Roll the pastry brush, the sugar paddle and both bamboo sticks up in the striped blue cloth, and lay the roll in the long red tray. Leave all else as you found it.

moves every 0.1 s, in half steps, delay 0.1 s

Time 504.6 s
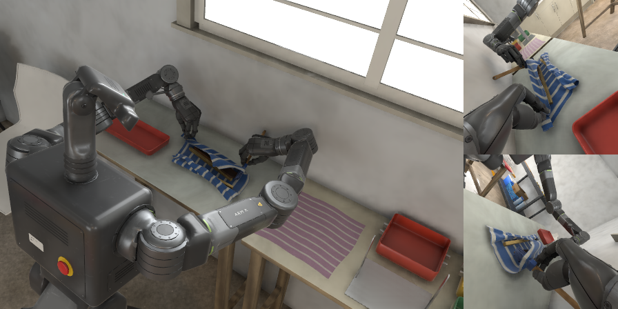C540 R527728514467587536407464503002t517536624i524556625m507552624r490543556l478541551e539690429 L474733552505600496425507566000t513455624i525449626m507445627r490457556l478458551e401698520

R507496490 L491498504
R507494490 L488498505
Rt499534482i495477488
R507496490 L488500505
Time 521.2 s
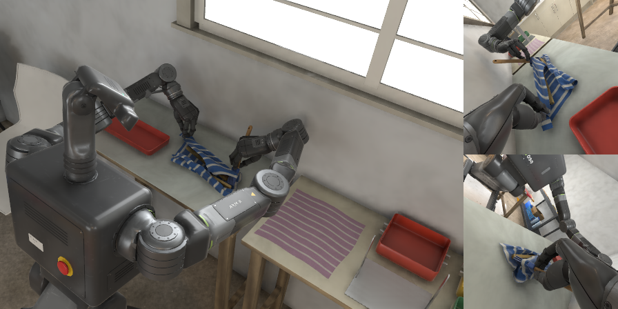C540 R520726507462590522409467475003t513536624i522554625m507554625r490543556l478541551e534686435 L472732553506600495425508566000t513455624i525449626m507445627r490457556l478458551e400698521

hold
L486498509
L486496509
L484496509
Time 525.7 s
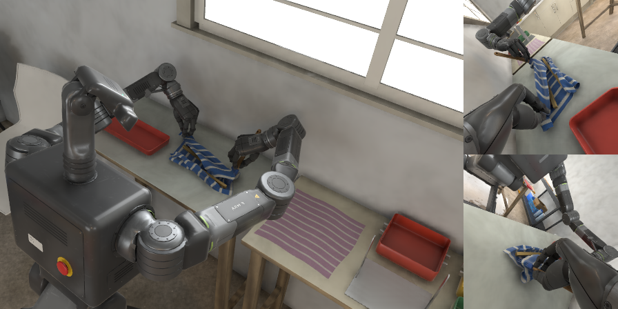C540 R520726507473594519404476484003t516535624i523553625m502553625r490543556l478541551e537685432 L472732553505600496425507566000t513455624i525449626m507445627r490457556l478458551e400697521

R505506496497504489500 L501498498
R505506496497506489500 L501498498
R507506495495506488500t503538480m502486493 L501496498
R506506497495506488500e504488497 L502496496
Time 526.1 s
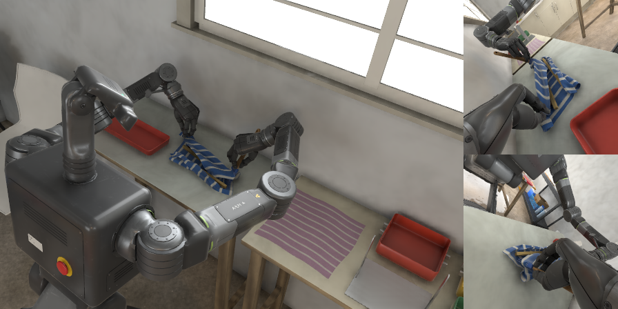C540 R519726507478596518403480488003t517535624i523553625m503554625r490543556l478541551e538684431 L472732553505600496425507566000t513455624i525449626m507445627r490457556l478458551e401697521

R506506497496504486500 L504496497
R507508495496506486500t502538479m504486493 L504498497
R507508495495506488500
R508508493495506488500 L502498496
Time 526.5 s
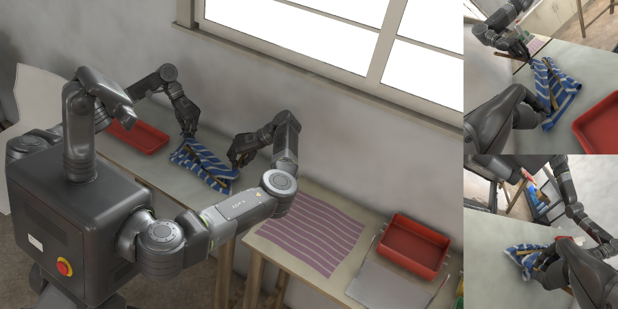C540 R519726507483597516402485491004t516535624i523553625m501554625r490543556l478541551e539682430 L473731553505600496425507566000t513455624i525449626m507445627r490457556l478458551e401698521

R507508495495504488500 L505498496
R510508494495504488500 L506498494502498501500
R510508494495504488500 L506496494
R510508494494506486500 L505496496502500501500
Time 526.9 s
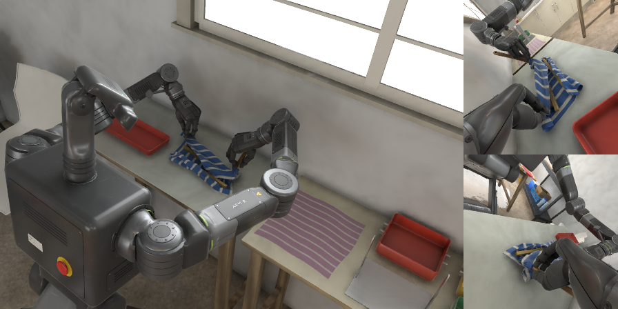C540 R520725507487598514401488495004t516535624i523553625m504555625r490543556l478541551e539681430 L474731552505600496424507565000t513455624i525449626m507445627r490457556l478458551e401698521

R507508495494506486500 L503496495
R507510495493504487500t501538479m501484492 L503496495
R509510496495504488500 L505496496
R510510494495504488500 L505496496
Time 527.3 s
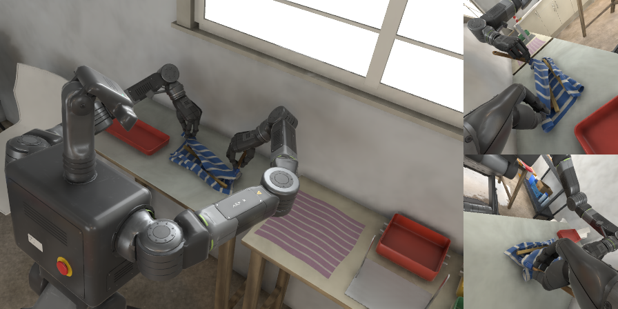C540 R520725507493599512400493499004t516535624i523553625m505555626r490543556l478541551e539680430 L474731551505600496424506565000t513455624i525449626m507445627r490457556l478458551e401698520

R510510494496506486500i495481490m497484492 L506496494
R508512493494506486500t502539479m496485493
R508512493493504487500 L503494495
R511512492493504487500i495482490m496483492 L503494495
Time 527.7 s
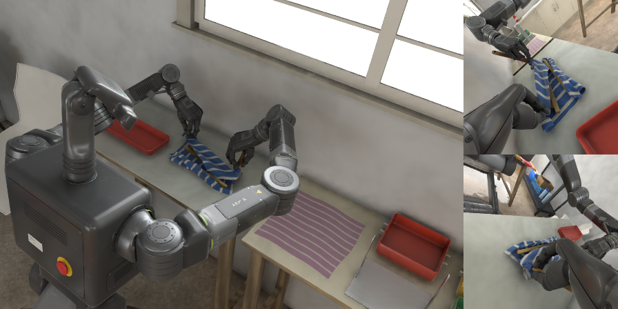C540 R520725507497599510400497502005t515534624i524552624m509557626r490543556l478541551e540678429 L475731551505600496424506565000t513455624i525449626m507445627r490457556l478458551e402698520

R510512494493504487500m498482491 L505494496
R509512496496504486500 L505494496
R509512496496504486500m500481490
R510514494495504488500t504539479m496485493 L500494496
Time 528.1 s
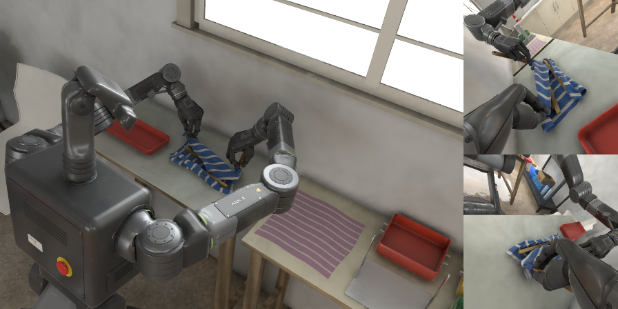C540 R521725507502600507400502505005t514534624i524551624m509556626r490543556l478541551e539677430 L476730550505600496424506565000t513455624i525449626m507445627r490457556l478458551e402698520

R510514494494504490500
Ri496483491m498482492 L502496496
R507514495498502492500m500481490
hold
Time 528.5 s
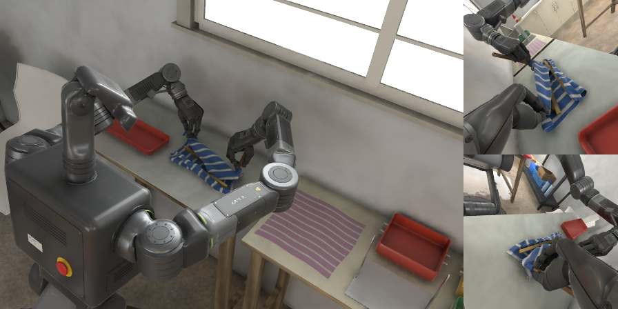C540 R521725507505600504400505507005t514534624i523552624m505556626r490543556l478541551e539676430 L476730550505600497424506565000t513455624i525449626m507445627r490457556l478458551e402698520

hold
hold
hold
hold
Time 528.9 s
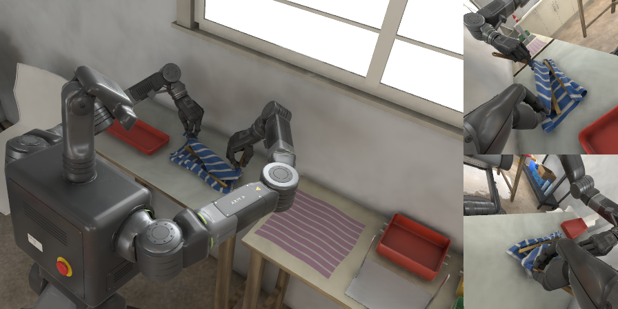C540 R521725507506600505400505507005t515534624i524552624m507556626r490543556l478541551e539676430 L476730550505600497424506565000t513455624i525449626m507445627r490457556l478458551e402698520

hold
hold
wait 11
Rt504540479i496484492
hold
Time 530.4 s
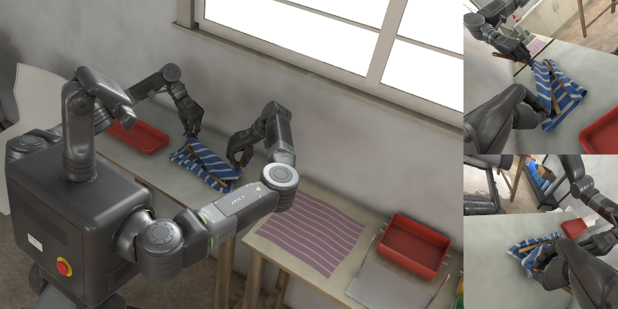C540 R521725507506600505400505507005t515534624i524552624m507556626r490543556l478541551e539676430 L476729550505600497424506565000t513455624i525449626m507445627r490457556l478458551e402698520

hold
L501498498
hold
hold
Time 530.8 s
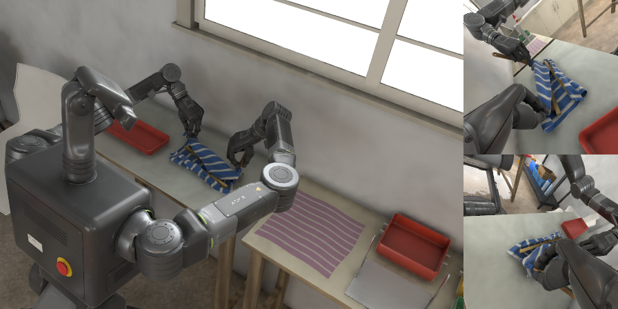C540 R521725506506600504400506507005t515534624i521552624m507556625r490543556l478541551e539676430 L476729550505600497424506565000t513455624i525449626m507445627r490457556l478458551e402698520

R508514498
R506512497
R506510497499502493500
R506506497498504492500
R505502498498506492500
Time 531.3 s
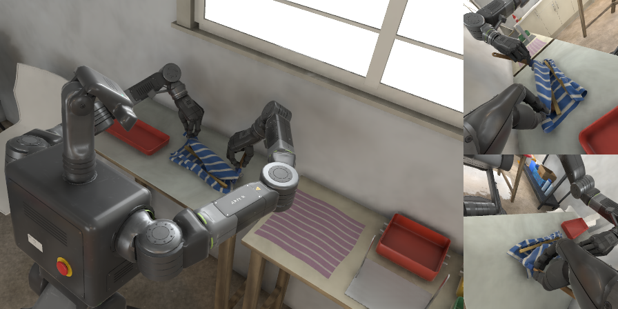C540 R521725507506600504400506507005t515534624i521552624m507555625r490543556l478541551e539676430 L476729550505600497424506565000t513455624i525449626m507445627r490457556l478458551e402698520

R505498498498508492500
R504496497498508492500
R504492497498508492500e497484501
R500490496497506494500e496482503
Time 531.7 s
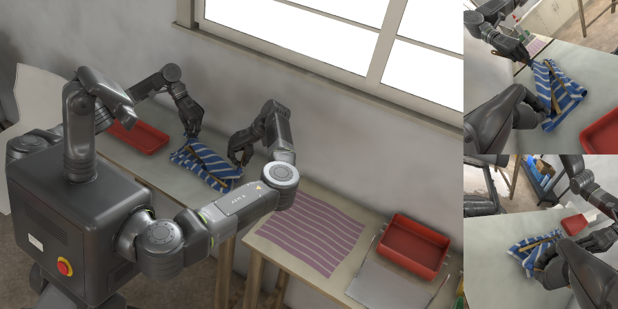C540 R522724507510600502401509512003t514536624i520553624m507555626r490544556l478541551e539675430 L476729550505600497424506565000t513455624i525449626m507445627r490457556l478458551e402698520

R500488496497508494500
R500494496497508494500
R501494498497508494500
R501496498496508495500t505537479i499484492m497482489
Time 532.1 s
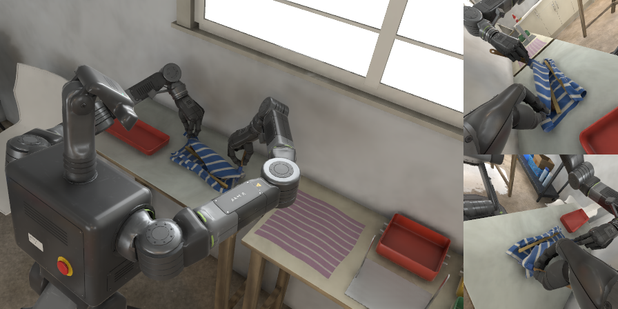C540 R522723507513599499402513517002t515536624i520553624m507555626r490544556l478541551e539672430 L476729550505600497424506565000t513455624i525449626m507445627r490457556l478458551e402697520

R501496498497508496500
R502498496497508496500
R501498494497508494500t503539478i494487494
R501500494497508494500
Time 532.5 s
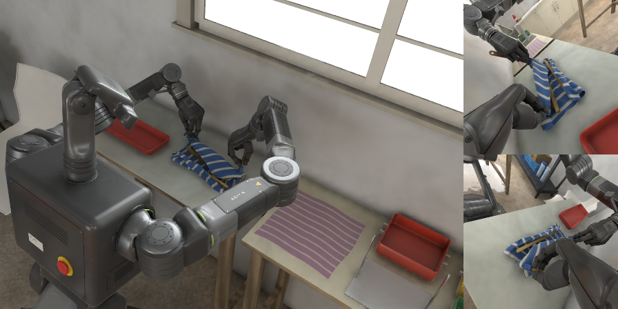C540 R522722507515599496404516522003t517535624i527550624m508554625r489544556l478541551e539671430 L477729550505600497425506565000t513455624i525449626m507445627r490457556l478458551e402697520

R500498496496508495500
R502500496496506495500
R502498496496506495500
R502500496497508494500
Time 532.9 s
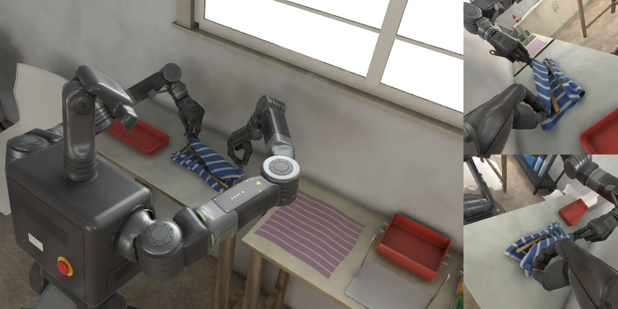C540 R522722506518598493406519527002t516535624i525551624m508554625r490544556l478541551e539670430 L477729550505600497425506565000t513455624i525449626m507445627r490457556l478458551e402697520

R502498496497508494500
R502498496496508495500
R502498496497508496500
R502498496497508496500
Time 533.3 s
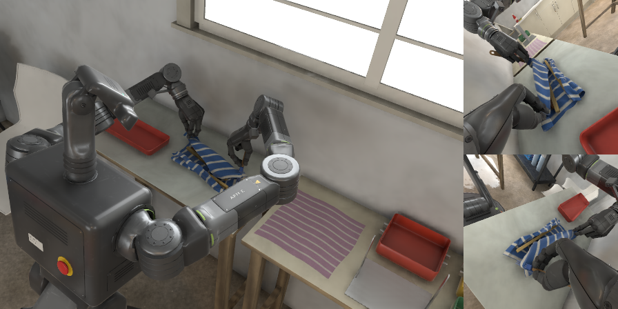C540 R522722506521597490408523531002t516535624i525551624m508554625r490544556l478541551e539669430 L477729550505600496425506565000t513455624i525449626m507445627r490457556l478458551e402697520

R503498495497506494500
R502498496497508494500t505539478m497482490
R502500496496508495500
R502500496496508495500
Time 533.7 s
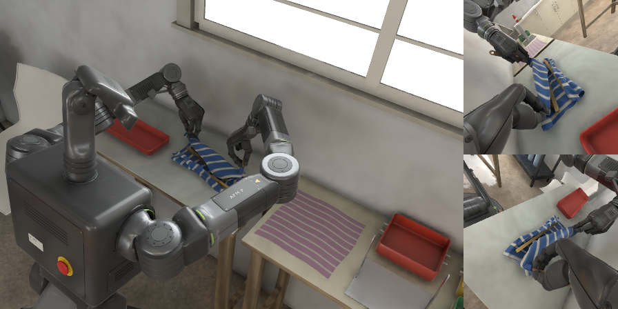C540 R522722506523597487410526536002t516535624i525551624m507554625r490544556l478541551e539668430 L477729550505600496425506565000t513455624i525449626m507445627r490457556l478458551e402697520

R502498496496506495500
R502498496497508494500
R503498495497508494500
R503498495496508495500
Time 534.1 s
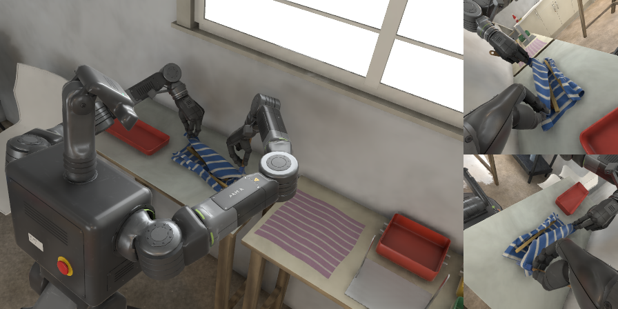C540 R523722506524596484413529540002t516535624i525551624m506553625r490544556l478541551e538668431 L477729550505600496425506565000t513455624i525449626m507445627r490457556l478458551e402697520

R503498495496508495500
R503498495496508495500
R504498497497508494500
R504498497498506495500
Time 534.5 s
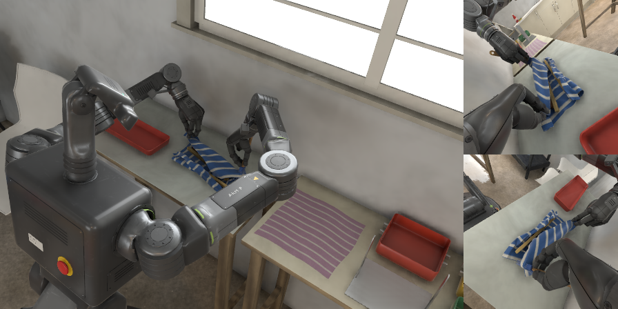C540 R523722506525595480416532544002t517535624i525551624m506553625r490544556l478541551e538667431 L477729550505600496425506565000t513455624i525449626m507445627r490457556l478458551e402697520

R504498497498508495500
R503498495496508495500
R503498495496508495500
R503498495496506495500
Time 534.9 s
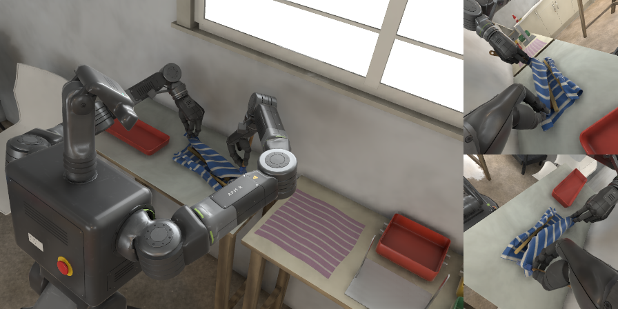C540 R523722506527594477419535548002t517535624i525551624m506553625r490544556l478541551e537666431 L477729550505600496425506565000t513455624i525449626m507445627r490457556l478458551e402697520

R502498496497508494500
R503498495497508494500
R503500495497508494500e494490506
R505500496496508495500
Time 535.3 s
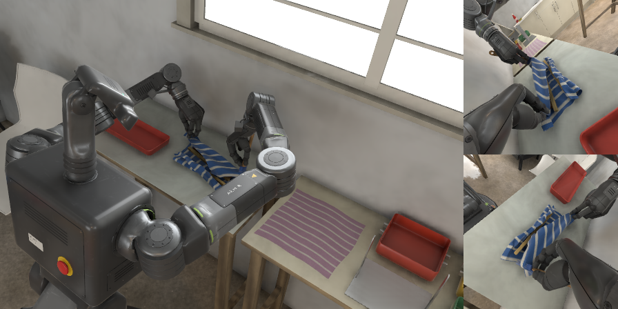C540 R523722506528592474423538551002t517535624i525551624m506553625r490544556l478541551e537665432 L477729550505600496425506565000t513455624i525449626m507445627r490457556l478458551e402697520

R503498495496508495500
R503498495496506495500i495486493m499483490
R503498495497506494500
R505498496497508494500
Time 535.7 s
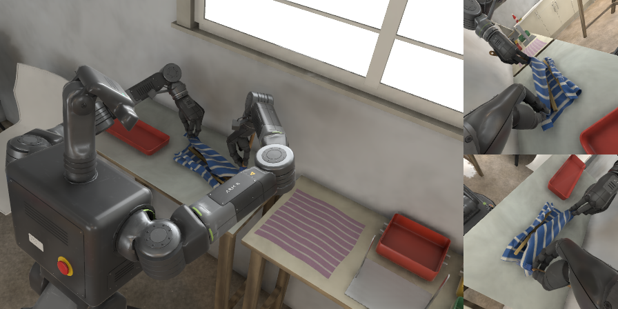C540 R523722506529591470427541554002t517535624i526551624m506553625r490544556l478541551e536664433 L477729550505600496425506565000t513455624i525449626m507445627r490457556l478458551e402698520

R505498496496508495500
R505500496496508495500
R505500496496508495500
R505498496497508494500i492486493
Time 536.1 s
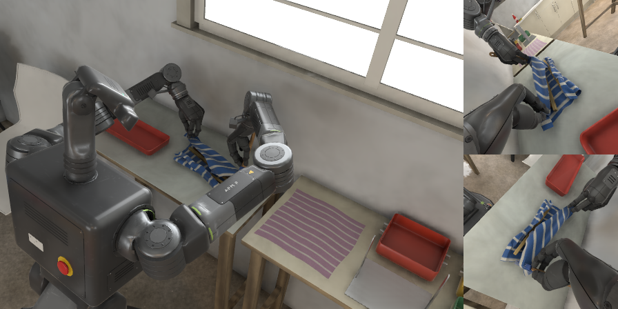C540 R523722506529590467431544557002t518535624i527551624m506553625r490544556l478541551e535663434 L477729550505600496425506565000t513455624i525449626m507445627r490457556l478458551e402698520

R503498495497506494500
R503500495497506494500
R503500495496508495500
R504500493496508495500
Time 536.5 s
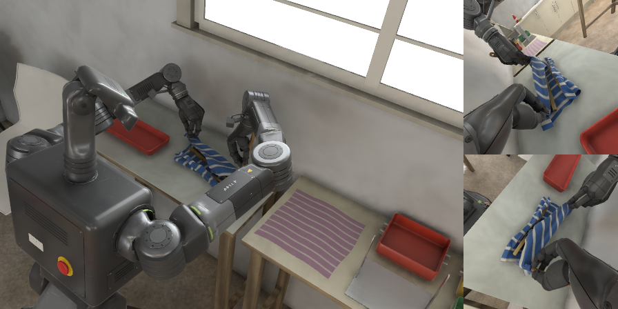C540 R523722506531588464435547560002t518534624i527550624m506553625r490544556l478541551e534663434 L477729550505600496425506565000t513455624i525449626m507445627r490457556l478458551e402698520

R504498493496508495500
R504498493497506494500t503540477i492485492
R503498495496504495500
R503500495497502496500
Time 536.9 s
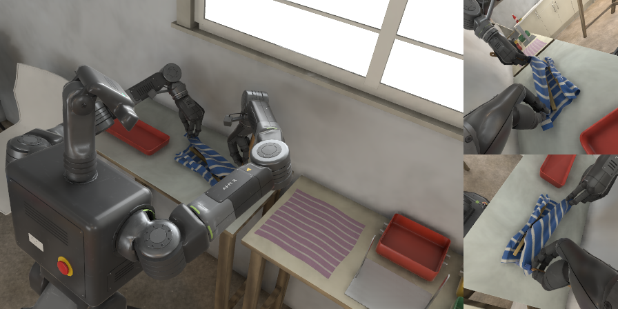C540 R523722506530587460440550562002t517535624i527551624m506553625r490544556l478541551e533662435 L477729550505600496425506565000t513455624i525449626m507445627r490457556l478458551e402698520

hold
R503500495499502497500
R503498495
hold
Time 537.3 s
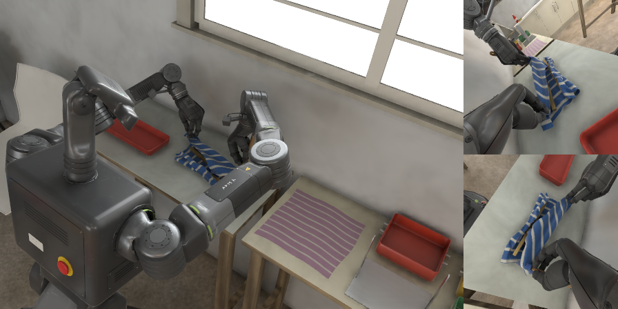C540 R524722506531586459441551563002t517535624i525552624m506553625r490544556l478541551e533662435 L477729550505600496425506565000t513455624i525449626m507445627r490457556l478458551e402698520

hold
hold
hold
hold
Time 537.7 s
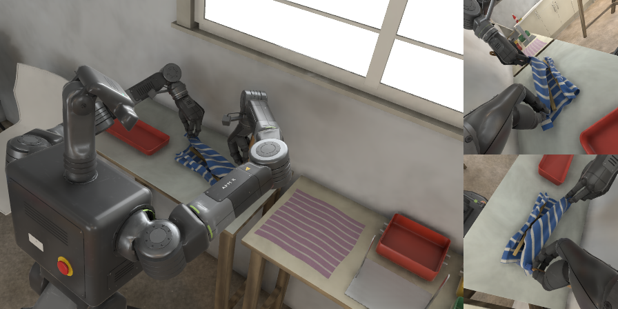C540 R524722506531586459442551563002t517535624i525552624m506553625r490544556l478541551e533662435 L477729550505600496425506565000t513455624i525449626m507445627r490457556l478458551e402698520

hold
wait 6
R503498495499502502500
R505498496501504503500
R506498497501508503500
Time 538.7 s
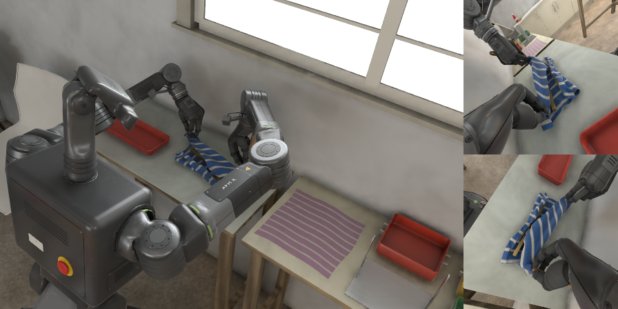C540 R524722506530586458442551564002t517535624i525552624m506553625r490544556l478541551e533662435 L477729550505600496425506565000t513455624i525449626m507445627r490457556l478458551e402698520

R507498495502510505500
R507498495502514508500
R509498496504516509500
R509498496504518509500
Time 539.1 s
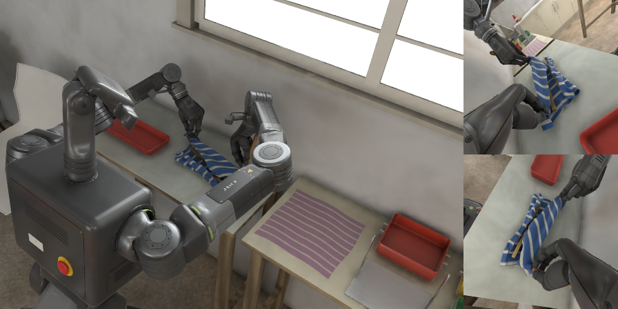C540 R524722506522588458445547569002t517535624i525552624m506553625r490544556l478541551e534663434 L477729550505600496425506565000t513455624i525449626m507445627r490457556l478458551e402698520

R507496495504518509500
R507496495504518509500e511500488
R507496495504518509500
R509498496504518509500
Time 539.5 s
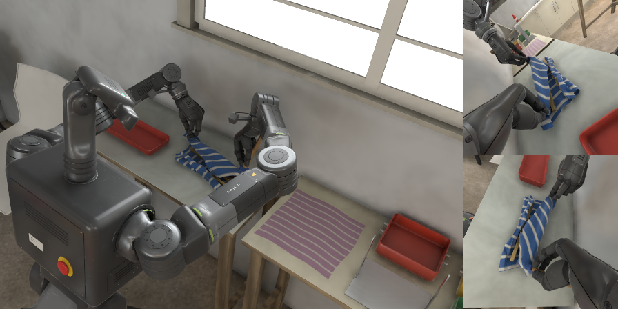C540 R525722506511590459452541577002t517535624i525552624m506553625r490544556l478541551e537664431 L477730550505600496425506565000t513455624i525449626m507445627r490457556l478458551e402698520

R508496498506518510500
R507498495506518510500
R506498494506518510500
R506498494504518509500
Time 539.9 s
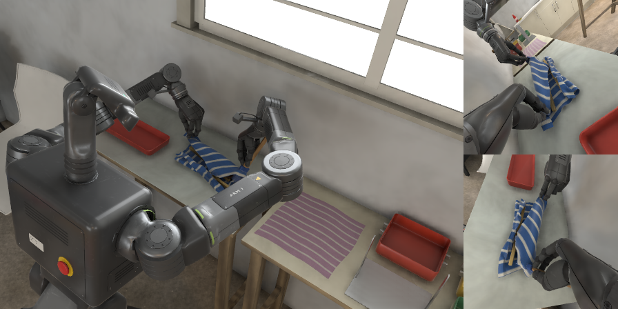C540 R526721506500592461459535584002t517535624i525552624m506553625r490544556l478541551e540664428 L477729550505600496424506565000t513455624i525449626m507445627r490457556l478458551e402698520

R507498495504518509500
R506498494503518511500
R505500496505518512500
R505498496506518510500
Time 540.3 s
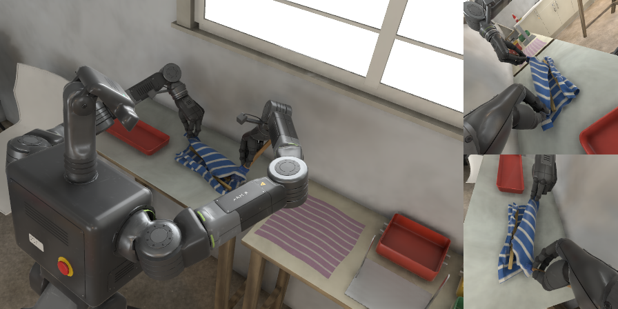C540 R527722505489593464467530589002t517535624i525552624m506553625r490544556l478541551e543666424 L476729550505600496424506565000t513455624i525449626m507445627r490457556l478458551e402698520

R505498496504518509500
R505498496504518509500
R505498496506518510500
R505500496506518510500e511502479
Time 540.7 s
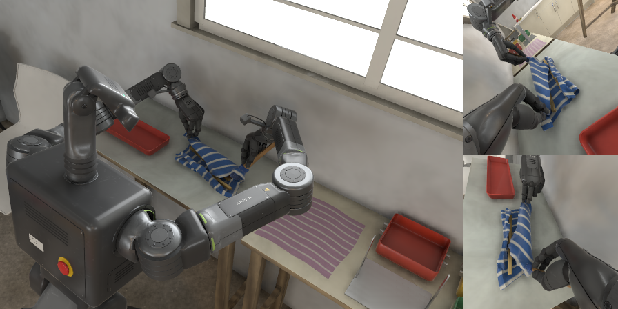C540 R527722505478593470477525594002t517535624i525552624m506553625r490544556l478541551e545667420 L476729550505600497424506565000t513455624i525449626m507445627r490457556l478458551e402698520

R503500495506518510500t502540477m499485490
R503498495504518509500
R503498495504518509500
R504498493505518512500
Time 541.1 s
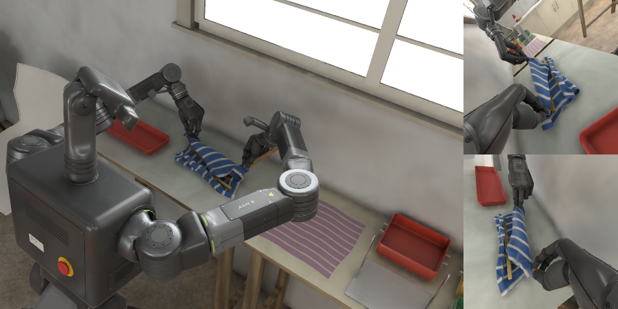C540 R527722505469592476487521597002t517535624i525551624m505553625r490544556l478541551e548668416 L476730550505600497424506565000t513455624i525449626m507445627r490457556l478458551e402698520

R502500492505520512500m500484490
R502500492506520510500
R501500494504518509500
R502498492504518509500
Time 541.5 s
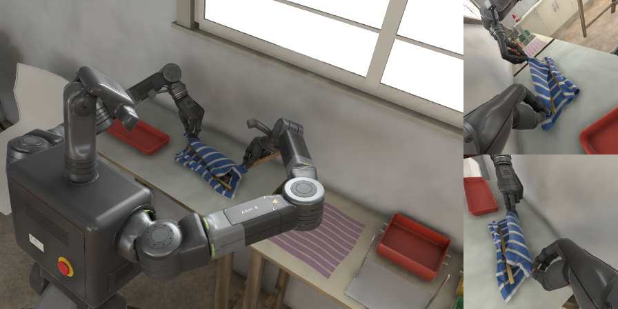C540 R528722504459590484499517599002t517535624i525551624m505553625r490544556l478541551e550669410 L476729550505600497424506565000t513455624i525449626m507445627r490457556l478458551e402698520

R502498492506518510500
R502500492506518510500
R502502492506518510500
R500502491504518509500
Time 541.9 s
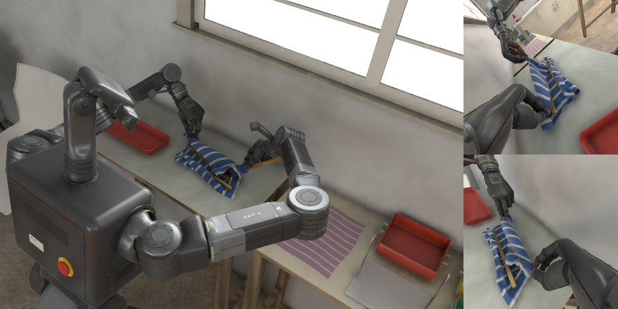C540 R528723503452587493510514599002t517535624i525551624m505553625r490544556l478541551e553670405 L476729550505600497424506565000t513455624i525449626m507445627r490457556l478458551e402698520

R500502491504518509500
R500500491503518511500
R500500491505518512500e504500480
R500500491506518510500
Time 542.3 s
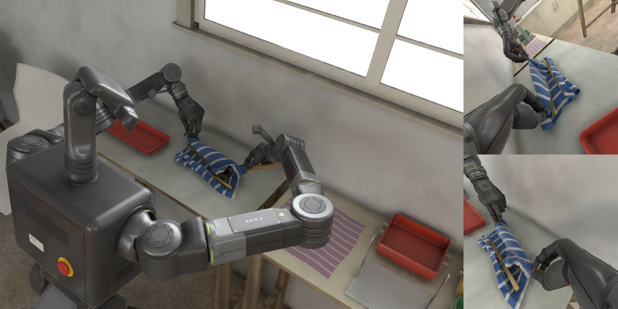C540 R528723502445584501521512597002t517535624i525551624m505552625r490544556l478541551e554671400 L476729550505600497424506565000t513455624i525449626m507445627r490457556l478458551e402698520

R500500491506518510500
R498502490504518509500
R500502491504518509500
R500500491506518510500
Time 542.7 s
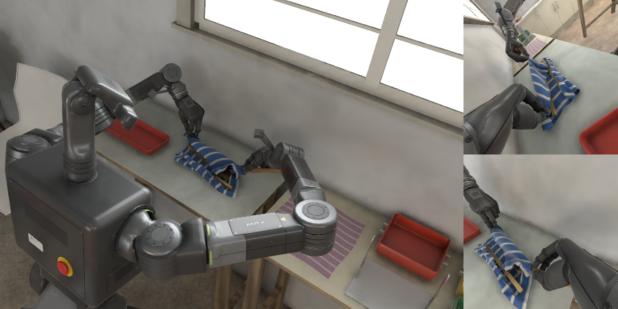C540 R528724501440580511532511594002t517535624i525551624m505552625r490544556l478541551e555671395 L477730550505600497424506565000t513455624i525449626m507445627r490457556l478458551e402697520

R498500492506518510500
R498502490504516509500t501540477i494484491
R498500492505514507500
R498500495503512506500
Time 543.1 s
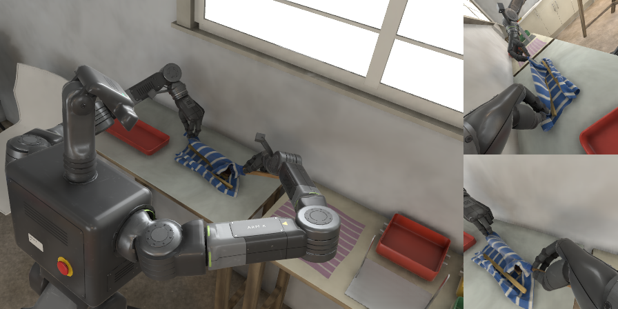C540 R528724500437575521542510590002t516535624i525551624m505552624r489544556l478541551e556671391 L477729550505600497424506565000t513455624i525449626m507445627r490457556l478458551e402697520

R498500495502510505500
R497498496501506503500
R499496497501504503500
hold
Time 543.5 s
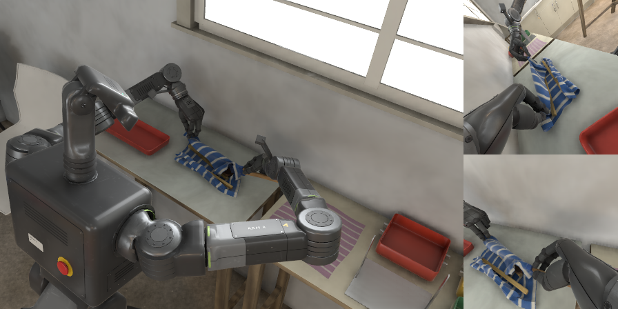C540 R528725500436573526547510588002t516535624i525551624m505552624r489544556l478541551e556671389 L477729550505600497424506565000t513455624i525449626m507445627r490457556l478458551e402697520

hold
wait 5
R499498497
R500498496 L496498500
R503498495 L495496502
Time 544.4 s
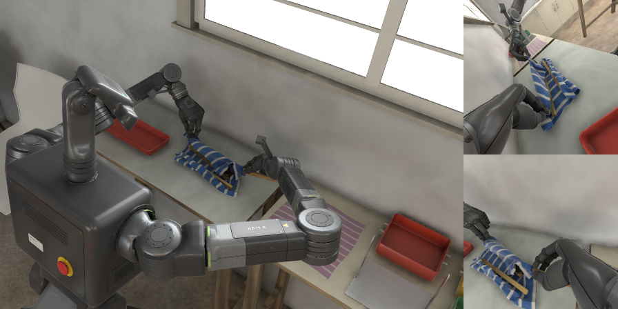C540 R528725500436572526548511587002t516535624i525551624m505552624r489544556l478541551e556671389 L477729550505600497424506565000t513455624i525449626m507445627r490457556l478458551e402697520

R503496495 L495498502
R505496496 L495498502
L495498502
R505496496 L493498501
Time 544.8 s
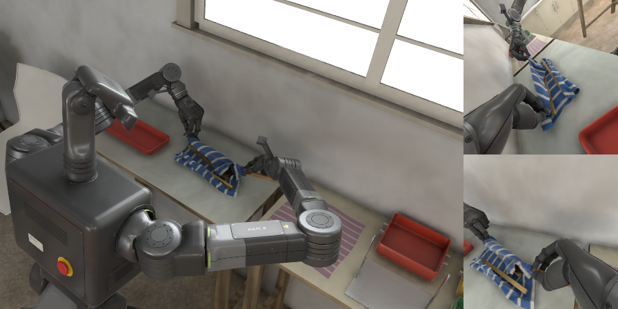C540 R528725499436572526548511587002t516535624i525551624m505552624r489544556l478541551e556671388 L476729550505600497425506565000t513455624i525449626m507445627r490457556l478458551e402697520

R506496494 L493498501
R506496494 L495498502
R506496494 L494498503
R506496494 L494498503
